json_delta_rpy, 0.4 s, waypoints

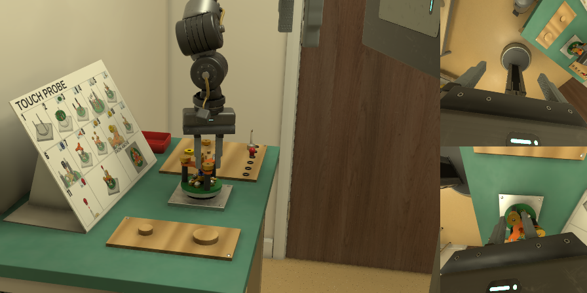R 420 -272 95, -1 0 -100, 100 -8 -1, 32. L 365 127 452, 0 0 -100, 0 -100 0, 110. Camera 638 967 592, -18 -92 -34, -98 18 3

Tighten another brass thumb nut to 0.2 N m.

{"right": {"position": {"x": 0.2, "y": 0.6, "z": -0.3}, "rotation": {"roll": 0.0, "pitch": 0.0, "yaw": 0.5}, "grip": 0.13}, "left": {"position": {"x": 0.1, "y": 0.0, "z": 0.0}}}
